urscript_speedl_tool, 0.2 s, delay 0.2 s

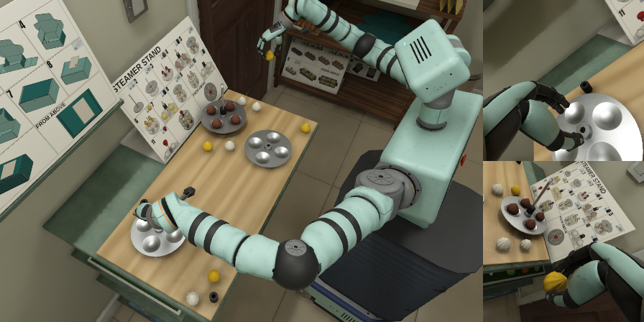R 108 783 1046, 0 100 0, -99 0 -17, 27, tips 12 18 105, 20 57 105, 6 57 106. L -223 861 431, 5 99 13, 94 0 -35, 42, tips 12 -12 104, 20 -67 105, 6 -67 105. Base. Camera 1795, 1 81 59, 100 -1 0

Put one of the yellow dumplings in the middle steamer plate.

speedl(in_tool([0.000, 0.000, 0.000, 0.00, 0.00, 0.00]), a=5) # right
rq_move(218) # right
set_thumb([0.000, 0.000, 0.000]) # right
set_index([0.000, 0.000, 0.000]) # right
set_middle([0.000, 0.000, 0.000]) # right
speedl(in_tool([-0.009, 0.004, 0.070, 0.00, 0.00, 0.00]), a=5) # left
rq_move(121) # left
set_thumb([0.000, 0.000, 0.000]) # left
set_index([0.000, 0.000, 0.000]) # left
set_middle([0.000, 0.000, 0.000]) # left
set_base([0.000, 0.000, 0.00])
